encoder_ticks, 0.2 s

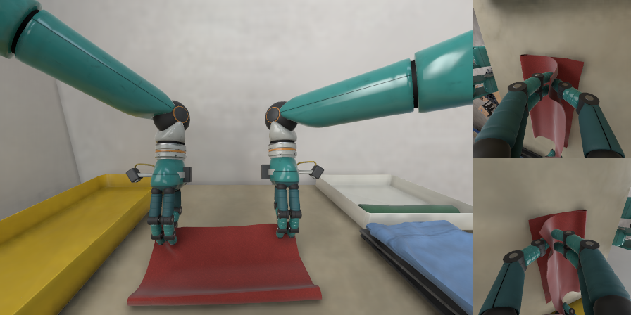R joints 90 31 -82 59 103 -91 -136, 503 -98 59, -34 0 -94, -94 0 34, 0, tips 0 -9 147, 12 7 147, -12 9 148. L joints 104 38 -112 70 127 -73 -141, 481 134 60, -34 -1 -94, 94 0 -34, 0, tips 0 7 147, 12 -4 148, -12 -6 148. Torso joints 468. Base. Head 0 14. Camera 201 0 287, 97 0 -25, 0 -100 0
3071,2406,1120,2715,3221,1018,499,0,0,-9,147,12,7,147,-12,9,148,3232,2481,776,2845,3494,1214,446,0,0,7,147,12,-4,148,-12,-6,148,468,0,0,2048,2049,2211

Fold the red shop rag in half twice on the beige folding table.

3069,2361,1121,2617,3234,985,446,0,0,6,140,12,-4,142,-12,-4,142,3212,2446,777,2770,3517,1168,411,0,0,-7,140,12,7,142,-12,7,142,468,0,0,2048,2049,2211
